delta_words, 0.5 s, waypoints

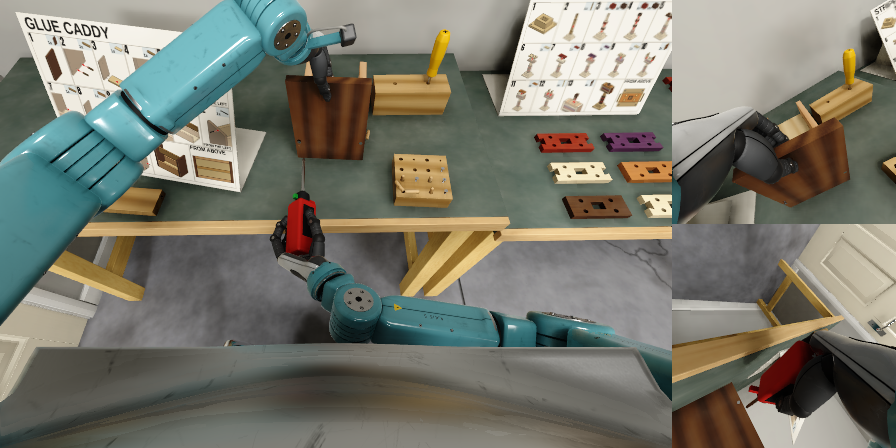R -65 496 267, -1 8 100, -91 42 -4, 34, tips 0 24 122, 22 70 125, 5 77 127. L -17 375 491, 26 97 1, 4 0 -100, 11, tips 14 -33 124, 21 -58 125, 5 -60 125. Base. Head 0 62. Camera 1364, 0 88 47, 100 0 0

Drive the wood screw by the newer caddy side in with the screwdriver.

R up 1 tipaway 0 close 15t506528492i498482494m500485496 L left 2 up 1 away 6 tipaway 0 close 11t507455473i498530483m500517492 B500500500
